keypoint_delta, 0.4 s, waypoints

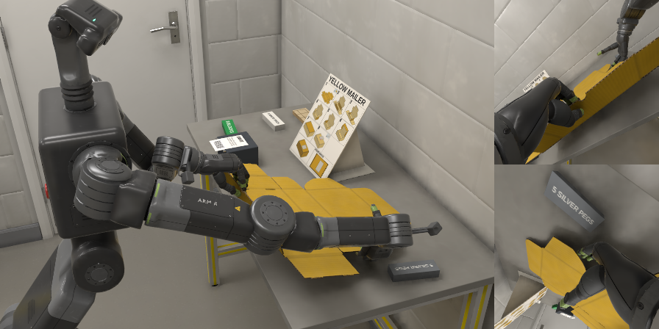R 299 912 1184, -11 14 98, 2 99 -14, 96, tips 15 -12 123, 21 106 124, 4 106 125, -13 107 121, -28 104 102. L -41 824 1246, 39 91 11, -88 40 -25, 0, tips 16 -39 124, 21 -51 126, 5 -50 125, -12 -48 122, -28 -49 109. Base. Camera 1802, -1 51 86, 100 3 0

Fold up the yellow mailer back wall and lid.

R501500499i500500500m500500501r500501501l500501499 L497507502498502496498502496t501471486i498519491m500507496r500505497l500500500 B500500500
